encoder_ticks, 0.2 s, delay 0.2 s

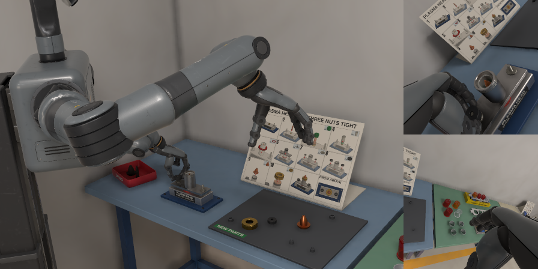R joints 49 92 -32 109 -99 71 -145, 543 -270 439, 0 0 -100, 100 0 0, 96, tips 17 -13 122, 29 106 123, 6 107 125, -18 107 121. L joints -36 34 -8 122 -1 -50 46, 364 384 70, 0 0 -100, -93 -36 0, 21, tips 16 -27 123, 25 -65 125, 6 -65 124, -14 -43 57. Torso joints 817. Camera 231 -1270 853, 13 93 -35, 98 -16 -7
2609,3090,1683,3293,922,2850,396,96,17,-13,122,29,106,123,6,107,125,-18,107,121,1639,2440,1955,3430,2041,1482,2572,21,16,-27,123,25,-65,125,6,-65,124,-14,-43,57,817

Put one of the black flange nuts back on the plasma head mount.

2610,3089,1683,3294,921,2852,397,96,17,-13,122,29,106,124,6,107,125,-18,107,121,1622,2523,1957,3430,2135,1562,2491,7,17,-39,120,24,-58,123,6,-60,122,-13,-43,56,817
